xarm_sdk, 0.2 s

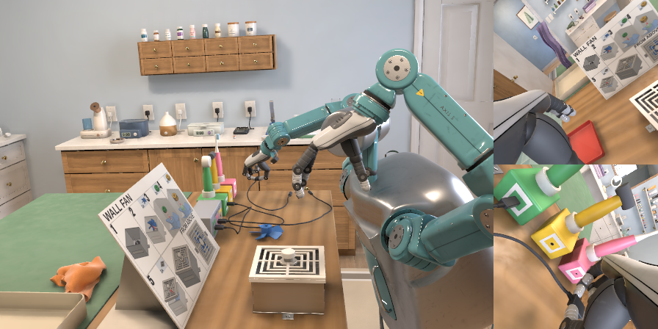R 465 -559 74, -13 -32 -94, 93 -38 0, 6, tips 18 32 107, 19 60 108, 6 45 63. L 375 376 325, 0 0 -100, -100 0 0, 96, tips 15 12 123, 21 -106 124, 4 -106 125. Base. Camera 544 1182 580, -2 -97 -25, -100 4 -5
right.set_servo_cartesian([464.5, -559.2, 73.8, 179.8, 19.9, 67.9])
right.set_gripper_position(54)
right.move_thumb(18.0, 31.8, 106.5)
right.move_index(19.0, 60.4, 107.7)
right.move_middle(6.3, 45.3, 62.5)
left.set_servo_cartesian([375.3, 376.4, 325.0, -179.7, -0.1, -90.1])
left.set_gripper_position(850)
left.move_thumb(15.1, 12.0, 123.1)
left.move_index(21.2, -105.6, 124.2)
left.move_middle(4.1, -106.2, 125.3)
base.move(0.0, 0.0, 0.0)

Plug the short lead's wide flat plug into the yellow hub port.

right.set_servo_cartesian([461.0, -523.7, 80.3, 180.3, 19.8, 80.7])
right.set_gripper_position(0)
right.move_thumb(18.0, 41.3, 102.0)
right.move_index(20.0, 49.4, 102.2)
right.move_middle(6.4, 45.3, 62.4)
left.set_servo_cartesian([375.6, 376.7, 324.7, -179.8, -0.2, -90.1])
